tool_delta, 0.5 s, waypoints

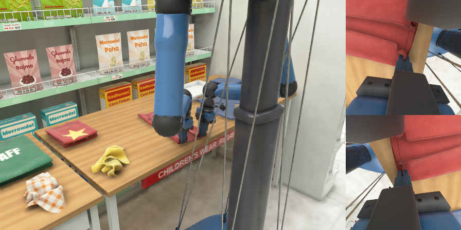R 135 636 1247, -14 99 5, -56 -12 82, 4. L 38 635 1179, 0 99 15, 58 12 -81, 4. Base. Camera 1454, -1 40 92, 100 1 0

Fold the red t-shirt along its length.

R501511489499500500502 L500489490501500500501 B500500500
